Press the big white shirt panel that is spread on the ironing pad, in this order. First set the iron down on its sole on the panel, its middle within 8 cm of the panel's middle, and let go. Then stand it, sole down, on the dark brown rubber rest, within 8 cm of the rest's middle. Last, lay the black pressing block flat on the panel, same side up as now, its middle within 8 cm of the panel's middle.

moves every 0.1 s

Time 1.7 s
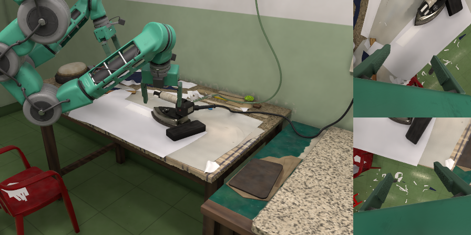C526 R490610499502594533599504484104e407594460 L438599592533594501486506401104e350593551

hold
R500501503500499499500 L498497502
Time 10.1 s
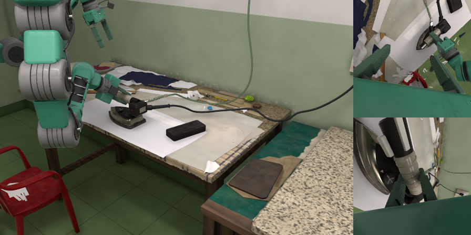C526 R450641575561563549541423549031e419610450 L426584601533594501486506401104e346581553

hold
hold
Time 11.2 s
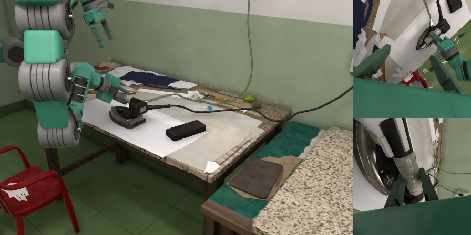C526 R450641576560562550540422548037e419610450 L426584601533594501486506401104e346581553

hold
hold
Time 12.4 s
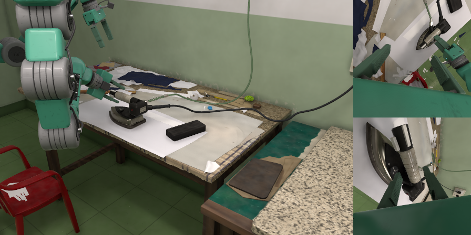C526 R443634570560562550540422548052e420609446 L426584601533594501486506401104e346581553

hold
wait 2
R506504502
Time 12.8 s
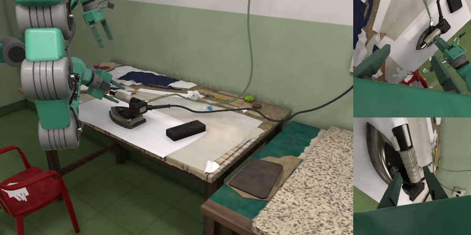C526 R443634570560562550540422548052e421609446 L426584601533594501486506401104e346581553

R511509505500501500500
R517514507
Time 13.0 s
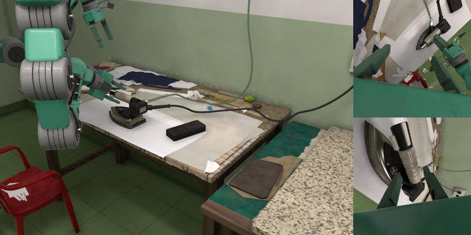C526 R445635571561562550540422548052e420609446 L426584601533594501486506401104e346581553

R518515508
R517513507
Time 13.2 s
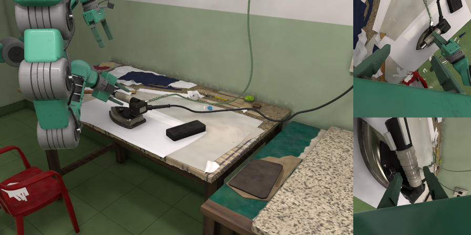C526 R449638572561562549541422548052e419609447 L426584601533594501486506401104e346581553

R514511505501501500500
R509506504
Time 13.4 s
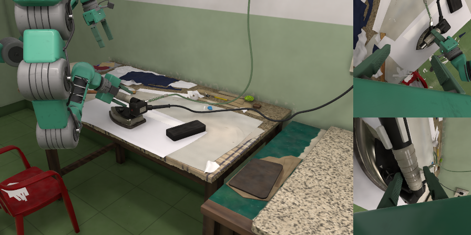C526 R452640573561562549541422548052e419610448 L426584601533594501486506401104e346581553

hold
hold
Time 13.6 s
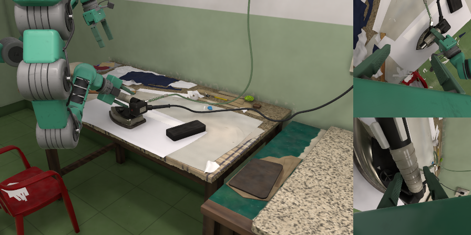C526 R453641574561562549541422547052e418610448 L426584601533594501486506401104e346581553

R500500500500500500460
R500500500500500500460
R500500500500500500460
